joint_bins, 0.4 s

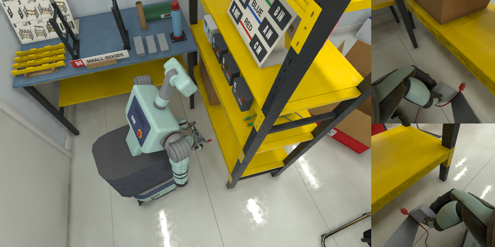R joints 20 15 -48 102 126 88 -45, 399 -53 343, 48 51 -71, 15 -85 -51, 10, tips 13 27 104, 17 50 105, 4 51 105. L joints 18 13 -40 103 136 82 -67, 417 51 346, 31 -60 -74, -33 -80 50, 10, tips 13 -27 104, 18 -49 105, 4 -50 105. Torso joints 8. Base. Camera 46 -641 1829, 20 47 -86, 89 -46 -5

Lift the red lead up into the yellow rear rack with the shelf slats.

127 129 129 151 121 154 106 0 128 128 128 128 128 128 128 128 128 130 131 127 150 122 159 109 0 128 128 128 128 128 128 128 128 128 128 128 128 128
